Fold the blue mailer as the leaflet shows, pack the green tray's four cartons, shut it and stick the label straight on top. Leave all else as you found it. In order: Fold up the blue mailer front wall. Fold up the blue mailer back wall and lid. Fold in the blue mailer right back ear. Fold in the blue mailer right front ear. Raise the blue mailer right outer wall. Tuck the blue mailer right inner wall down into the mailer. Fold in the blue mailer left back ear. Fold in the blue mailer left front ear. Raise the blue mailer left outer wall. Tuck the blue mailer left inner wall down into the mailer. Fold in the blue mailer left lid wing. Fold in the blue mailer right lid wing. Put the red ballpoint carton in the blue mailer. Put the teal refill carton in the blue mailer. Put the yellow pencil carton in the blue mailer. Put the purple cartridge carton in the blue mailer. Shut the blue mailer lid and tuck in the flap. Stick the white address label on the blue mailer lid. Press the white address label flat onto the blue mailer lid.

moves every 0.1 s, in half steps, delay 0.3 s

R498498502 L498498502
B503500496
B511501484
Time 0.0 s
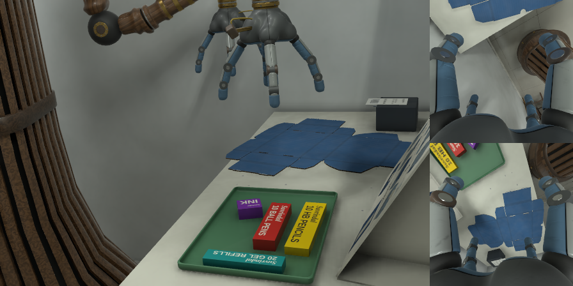C518 R525560528500600500505500600195t500390679i609500679m500609679r391500679e461447457 L508563647500600500495500400195t500610679i610500679m500390679r390500679e409525654

B521501470
L504502501 B530501457
B536501448
B539501443
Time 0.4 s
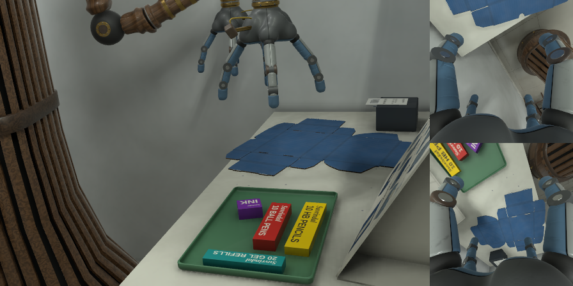C518 R525560523500600500508500600195t500390679i609500679m500609679r391500679e460447456 L512563643500600500492500400195t500610679i610500679m500390679r390500679e412525653

B539501444
B535501449
B529501457
B520501469
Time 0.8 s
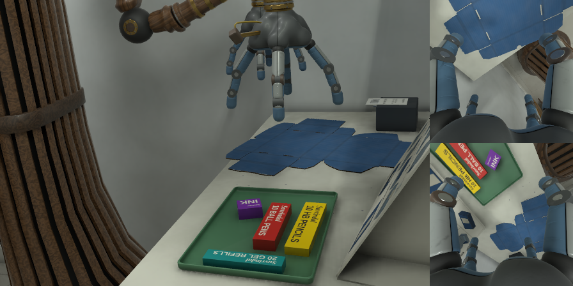C518 R529561498500600500524500597195t500390679i609500679m500609679r391500679e453447443 L535564619500600500477500403195t500610679i610500679m500390679r390500679e435525646

B510500485
hold
hold
hold
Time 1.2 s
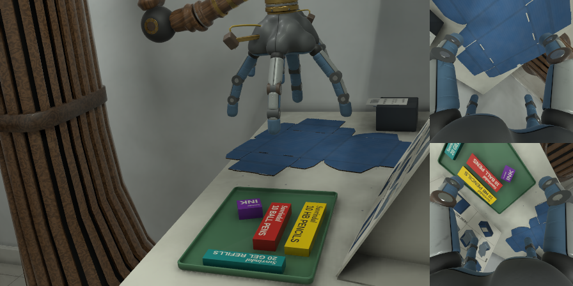C518 R527560480500600501534500594195t500390679i609500679m500609679r391500679e445447433 L547563599500600501466500406195t500610679i610500679m500390679r390500679e453525637

hold
hold
hold
hold
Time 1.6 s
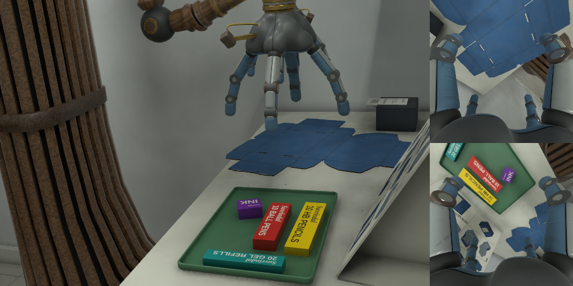C518 R527560481500600500534500594195t500390679i609500679m500609679r391500679e444447432 L546563600500600500466500406195t500610679i610500679m500390679r390500679e454525636

hold
hold
Rt500510504i494501503m500494503r506500503
Rt500548512i473502510m500473510r527501510
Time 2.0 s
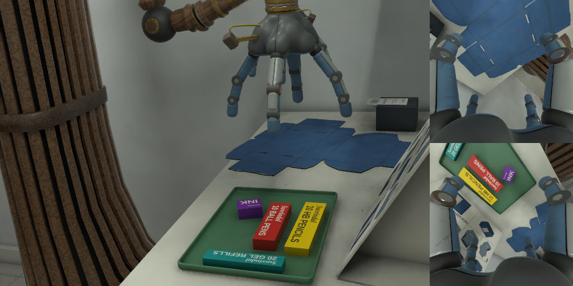C518 R527560480500600500534500594195t500390679i609500679m500609679r391500679e445447433 L547563599500600500466500406195t500610679i610500679m500390679r390500679e454525636

Rt500586507i447504512m499447512r553503512
Rt500608484i436504507m499436507r564503507
Rt500588468i456503502m499456502r544502502
Rt500548474
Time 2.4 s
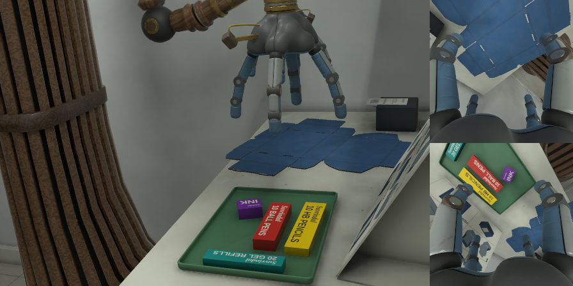C518 R527560481500600500534500594151t500423689i594501686m500594686r406501686e445447432 L546563599500600500466500406195t500610679i610500679m500390679r390500679e454525636

Rm500494500
Rt500501499i495500498m500496499r504500499
Rt500491507i490498488m500489488r510499488
Rt500484512i489496467m501489466r511498467
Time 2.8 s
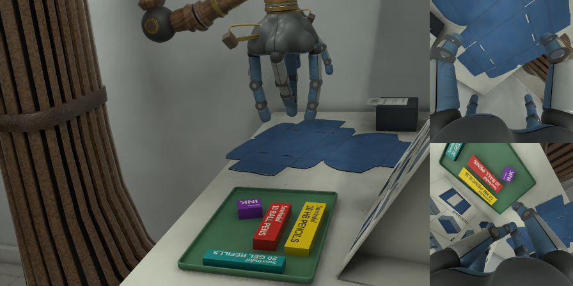C518 R527560481500600500534500594000t500526662i541505691m499541691r459503691e445447432 L546563599500600500466500406195t500610679i610500679m500390679r390500679e454525636

Rt500481513i499496449m501499448r505497449
Rt500485509i508497457m501505455r494498460
Ri509499481m500503473r490499477
Rt500493503i505500494m500504493r495500492
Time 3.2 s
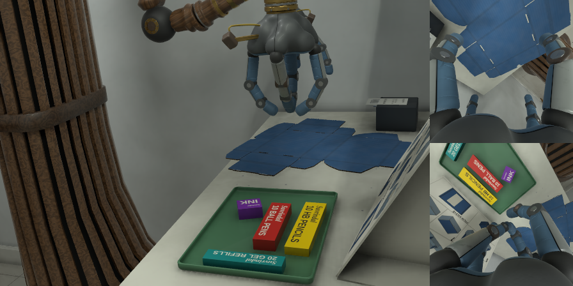C518 R527560481500600500534500594000t500519668i524502666m499532671r475501666e445447432 L546563599500600500466500406195t500610679i610500679m500390679r390500679e454525636

Ri502500497m500502498r496500496
L500500502t500499500i499500500m500501500r501500500
R500510520500504498500t500499501 L511508507500508498500t500495500i495500500m500505500r505500500
R503526544498508496500 L528522513500520496500t500494500i494500500m500506500r506500500
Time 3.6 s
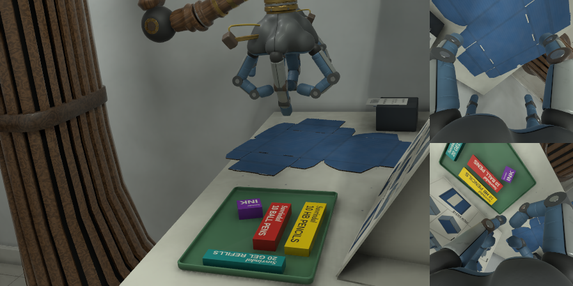C518 R527560481500600500534500594012t500502677i533500634m500533633r468500633e445447432 L546563599500600500466500406195t500610679i610500679m500390679r390500679e454525636

R506534558495510494500 L538530518500526496500t500490500i490500500m500510500r510500500
R506536560497512492500 L540532520499526494500t500490500i489500500m500511500r512500500
R506536558497512492500 L538530518499526494500t500492500i489500500m500511500r511500500
R502534558497512492500e523536530 L538530518499528494500t500494500i489500500m500511500r511500500
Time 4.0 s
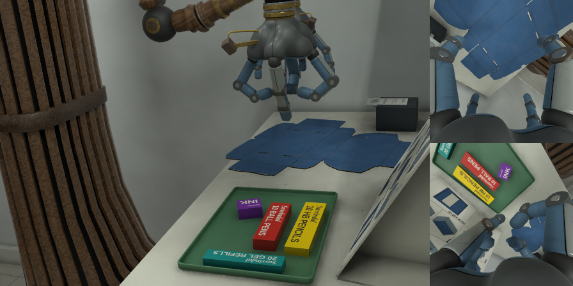C518 R528564486502600499538500592015t500500679i534500632m500534632r465500632e446450434 L550566601501600500457501410188t500604679i604500679m500396679r396500679e455525636

R504534558497512492500e523534532 L538530518499528494500t500495500i489500500m500511500r511500500
R504536558497512492500 L538530516497526494500t500494500i489500500m500511500r511500500
R504536558497512492500 L538530518497526492500t500493500i489500500m500511500r511500500
R504536558497512492500 L538530518499526492500t500492500i489500500m500511500r511500500
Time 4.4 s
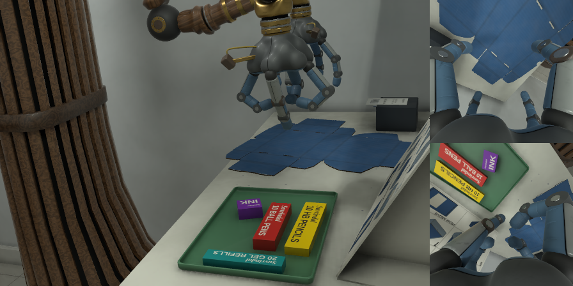C518 R530572498506600497547500588014t500500679i534500632m500534632r465500632e450458440 L560574604504600499439502421162t500593679i589500679m500411679r411500679e458525635

R504534558497512492500 L538530516499526494500t500491500i488500500m500512500r512500500
R504536558497512492500 L538530516499528494500t500491500i488500500m500512500r512500500
R504536558497510492500e523538546 L538530518499528494500t500491500i488500500m500512500r512500500
R504536556495512492500e523536546 L538528516499526494500t500491500i488500500m500512500r512500500
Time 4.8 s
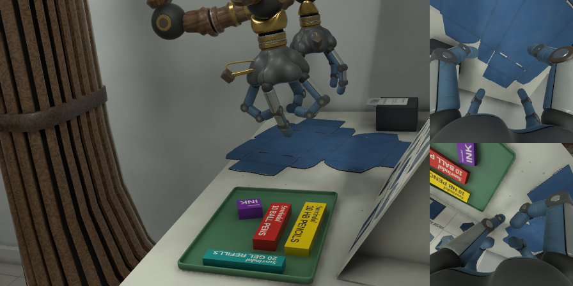C518 R531581511511599494555499584014t500500679i534500632m500534632r465500632e454467448 L569581608508600497424504435139t500583679i575500679m500425679r425500679e462524635

R504534556497512492500e519538548 L538528516499526492500t500491500i488500500m500512500r512500500
R504534558497512492500 L538530518499526492500t500489500i488500500m500512500r512500500
R503532552497510492500 L538528518499526494500t500488500i487500500m500513500r513500500
R501530546497508494500 L538528516499526494500t500488500i487500500m500513500r513500500
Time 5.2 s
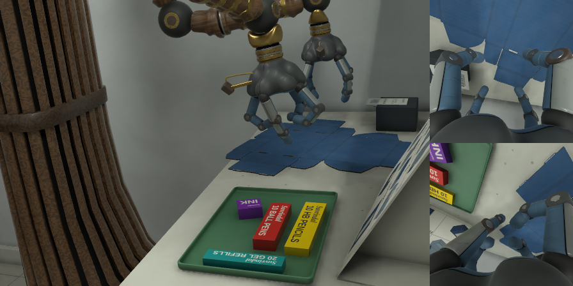C518 R533589523515598490562498578014t500500679i534500632m500534632r465500632e458476457 L578588611510599495413506452112t500571679i560500679m500440679r440500679e467523635

R502522538497508494500 L536528514499526494500t500487500i487500500m500513500r513500500
R501518530499506494500 L531524513499522494500t500487500i487500500m500513500r513500500
R500512520500504496500 L521516510500516496500t500487500i487500500m500513500r513500500
R499508512 L511508505500510496500t500487499i487500499m500513499r513500499
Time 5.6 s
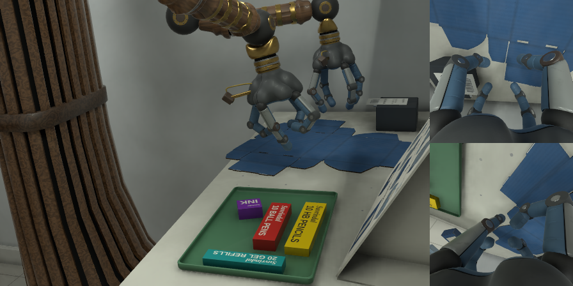C518 R534596533518598487568497573014t500500679i534500632m500534632r465500632e461484467 L587595615513599492405510471081t500556679i545500679m500455679r455500679e473521635

R499502506 L504504504t500487499i493500499m500507499r507500499
Lt500488500i494500500m500506500r506500500
L498496500500500500500t500489500i496500500m500504500
Lt500497498i492500497m500508497r508500497
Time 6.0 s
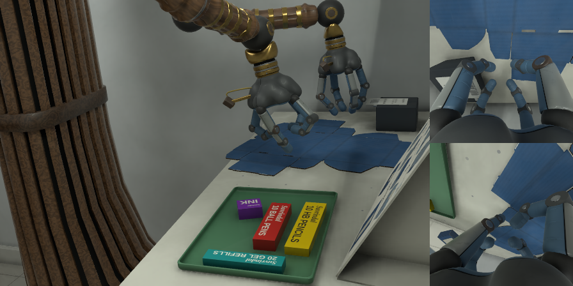C518 R534599537520597486570496572014t500500679i534500632m500534632r465500632e462487472 L591598616514599490403512481048t500539679i529500679m500471679r471500679e477519635

L498498498t500499500i499500500m500501500r501500500
Lt500499500i499500499m500501499r502500499
R496498500 Lt500491497i489500495m500511495r512500495
L496496498t500484492i477500487m500523487r523500487
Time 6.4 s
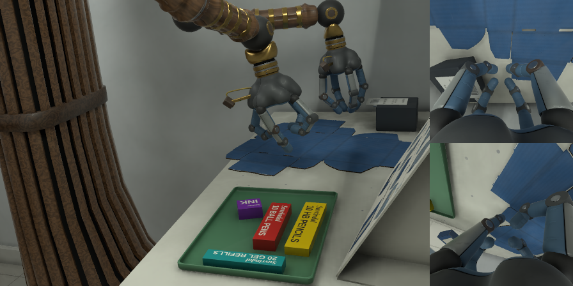C518 R534598538520597486570496572014t500500679i534500632m500534632r465500632e462487472 L591598617514598490402512481031t500528678i523500678m500477678r477500678e478519635

Lt500502501i504500502m500496502r495500502
Lt500506504
Lt500507505
hold
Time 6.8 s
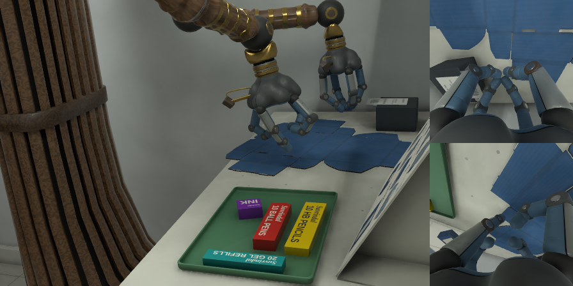C518 R534598538520597486570496572014t500500679i534500632m500534632r465500632e462487472 L591598616514598490403512481008t500517673i510501672m500489672r490501672e477519635

hold
Re481522506
Re461542514
Re454548519
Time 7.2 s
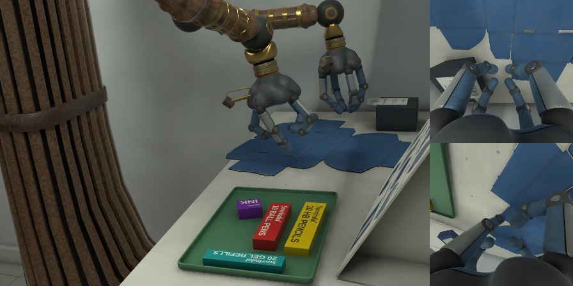C518 R534598538520597486570496572014t500500679i534500632m500534632r465500632e461487472 L591598616514599490402512481029t500525679i524500678m500476678r476500679e477519635

Re454546523
Re455546527
Re455546531
Re457544535
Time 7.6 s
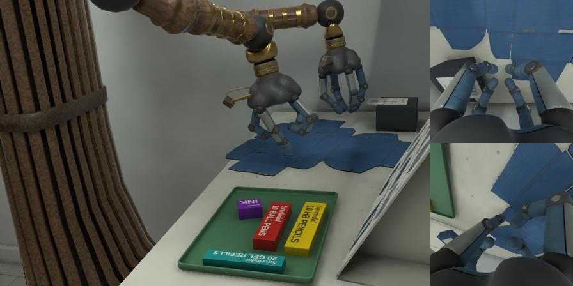C518 R534598538519597487570496572014t500500679i534500632m500534632r465500632e455494474 L591598616514598490402512481030t500525679i524500678m500476678r475500679e477519635

Re460540536
Re462538540
Re462536542
R496498500e464534544
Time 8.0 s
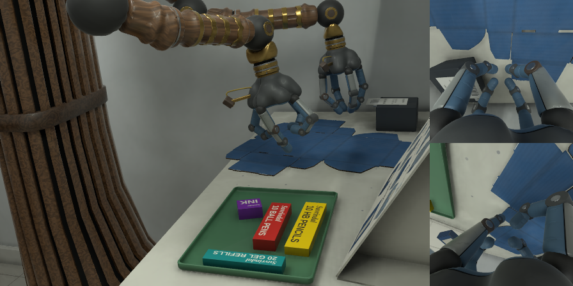C518 R534598538519597487570496572014t500500679i534500632m500534632r465500632e444504480 L591598616514598490402512481030t500525679i524500678m500476678r475500679e477520635

Re465532546
Re469530549
Re471526551
Re473524551
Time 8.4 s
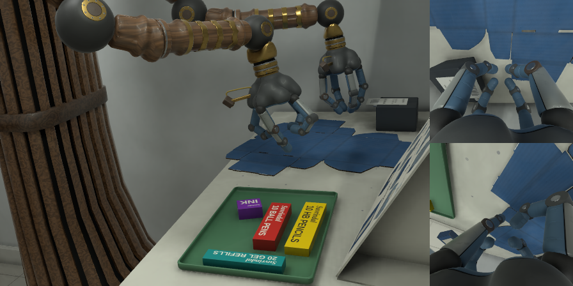C518 R534598537519597487570496572014t500500679i534500632m500534632r465500632e435512489 L591598616514598490402512481030t500525679i524500678m500476678r475500679e477519635

Re475522551
Re479518550
Re483514548
Re484512544
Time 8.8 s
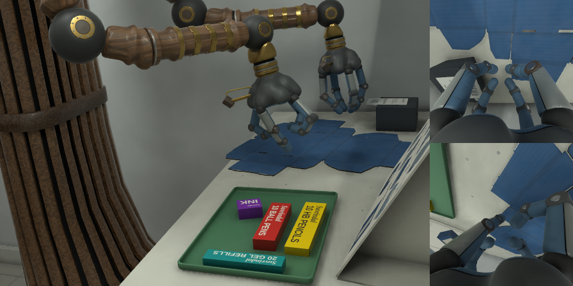C518 R534598537519597487570496572014t500500679i534500632m500534632r465500632e428518500 L591598616514598490402512481030t500525679i524500678m500476678r475500679e478519635

Re488512539
Re490508535
hold
hold
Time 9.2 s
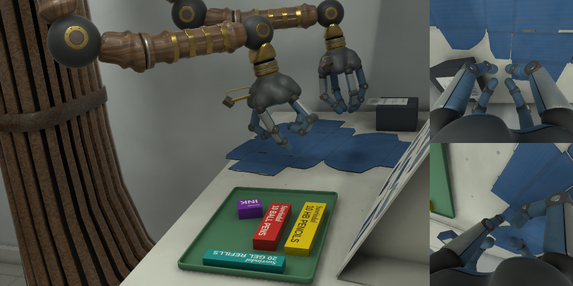C518 R534598538519597487570496572014t500500679i534500632m500534632r465500632e423522510 L591598616514599490402512481030t500525679i524500678m500476678r475500679e478519635

hold
R498518498 L498516498t500495500i496500500m500504500r505500500
R500538498 L498534500
R500544498 L498542500t500495500i495500500m500505500r505500500
